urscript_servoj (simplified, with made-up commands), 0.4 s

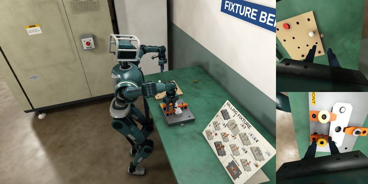R joints -45 138 42 125 111 -62 122, 366 -193 101, 0 0 -100, 85 53 0, 39. L joints 90 79 -70 130 103 -105 -140, 318 309 164, 0 0 -100, 22 97 0, 38. Torso joints 369. Base. Camera 299 -1352 1085, -12 81 -57, 99 7 -11
right: servoj([-0.7832, 2.4150, 0.7349, 2.1757, 1.9407, -1.0788, 2.1213])
right: rq_move(166)
left: servoj([1.5662, 1.3704, -1.2250, 2.2711, 1.7966, -1.8298, -2.4378])
left: rq_move(167)
set_torso([0.369])
set_base([0.000, 0.000, 0.0000])

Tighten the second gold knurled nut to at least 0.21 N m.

right: rq_move(254)
set_base([0.000, 0.000, 0.0001])
